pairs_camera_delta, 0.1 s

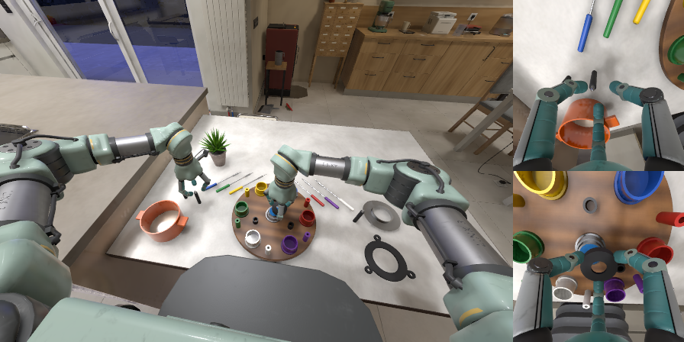R 85 135 662, 0 68 73, 81 43 -40, 48, tips 0 -31 145, 28 17 146, -28 16 145. L -238 66 698, 0 68 73, 100 4 -3, 38, tips 0 27 147, 23 -13 146, -23 -13 147. Base. Camera 666, 0 -68 -73

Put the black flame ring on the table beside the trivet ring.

R: position x=+57 y=+9 z=-13 rotation rx=-0.3 ry=-0.3 rz=-0.3 grip=-15 thumb thumb_x=+0 thumb_y=+28 thumb_z=-13 index index_x=-33 index_y=-22 index_z=-20 middle middle_x=+35 middle_y=-19 middle_z=-20 | L: position x=+49 y=+0 z=-16 rotation rx=-0.1 ry=+0.0 rz=+0.1 grip=+25 thumb thumb_x=+0 thumb_y=+13 thumb_z=+0 index index_x=+10 index_y=-6 index_z=+0 middle middle_x=-10 middle_y=-6 middle_z=+0 | base forward=+0 left=+0 turn_left=+0.0
